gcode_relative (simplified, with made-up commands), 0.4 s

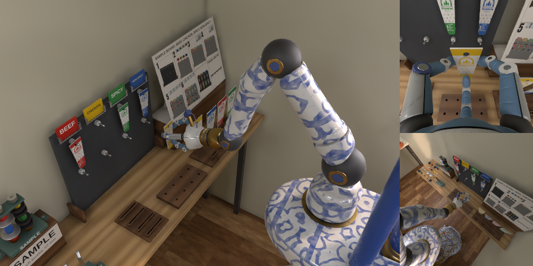R 622 0 237, 93 -5 -36, -22 -86 -45, 45, tips 0 -31 146, 27 16 146, -25 14 146. Base. Camera 38 791 1088, 39 -65 -65, -86 -51 0

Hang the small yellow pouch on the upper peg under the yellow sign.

G91 G1 X32.7 Y55.7 Z14.3 A0.0 B0.0 C0.0 S30.6
